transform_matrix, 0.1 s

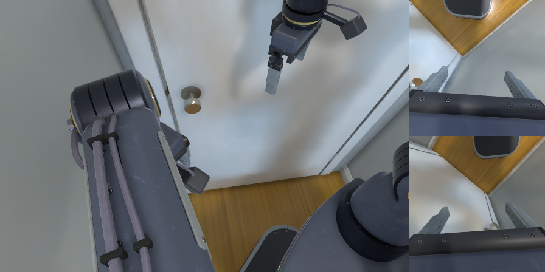R 384 -226 1143, 0 0 -100, 0 100 0, 110. L 430 118 1124, 0 0 -100, 0 100 0, 110. Camera 253 180 1555, 36 -37 -86, -79 -62 -6
right matrix: -1.000 0.000 -0.001 0.384 0.000 1.000 0.000 -0.226 0.001 0.000 -1.000 1.143; gripper: 0.110
left matrix: -1.000 0.000 -0.001 0.430 0.000 1.000 0.000 0.118 0.001 0.000 -1.000 1.124; gripper: 0.110

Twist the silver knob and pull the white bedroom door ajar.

right matrix: -1.000 0.000 -0.001 0.384 0.000 1.000 0.000 -0.226 0.001 0.000 -1.000 1.144
